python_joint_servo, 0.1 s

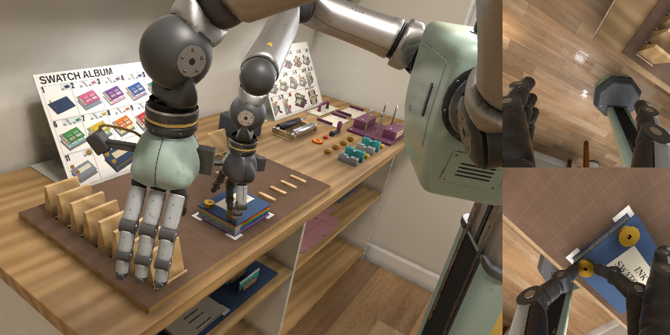R joints 104 9 -118 104 -62 7 -113, 459 -11 77, 0 0 -100, 45 -89 0, 18, tips 0 -19 144, 23 92 138, 0 17 146, -23 94 136. L joints -25 141 13 107 -54 36 -133, 494 404 269, 0 0 -100, 0 -100 0, 126, tips 0 76 145, 23 -74 147, 0 -74 147, -23 -74 147. Torso joints 734. Base. Camera 355 875 610, 8 -90 -43, -98 -15 14
right.servo_j([1.810, 0.158, -2.062, 1.811, -1.076, 0.118, -1.980])
right.gripper.move(0.018)
right.move_thumb(0.000, -0.019, 0.144)
right.move_index(0.023, 0.092, 0.138)
right.move_middle(0.000, 0.017, 0.146)
right.move_ring(-0.023, 0.094, 0.136)
left.servo_j([-0.435, 2.454, 0.219, 1.869, -0.935, 0.625, -2.328])
left.gripper.move(0.126)
left.move_thumb(0.000, 0.076, 0.145)
left.move_index(0.023, -0.074, 0.147)
left.move_middle(0.000, -0.074, 0.147)
left.move_ring(-0.023, -0.074, 0.147)
torso.move(0.734)
base.move(0.000, 0.000, 0.000)

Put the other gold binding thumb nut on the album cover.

right.servo_j([1.807, 0.157, -2.063, 1.809, -1.075, 0.116, -1.981])
right.gripper.move(0.007)
right.move_thumb(0.000, -0.013, 0.143)
right.move_index(0.023, 0.096, 0.134)
right.move_middle(0.000, 0.008, 0.143)
right.move_ring(-0.023, 0.093, 0.137)
left.servo_j([-0.436, 2.455, 0.219, 1.868, -0.935, 0.626, -2.328])
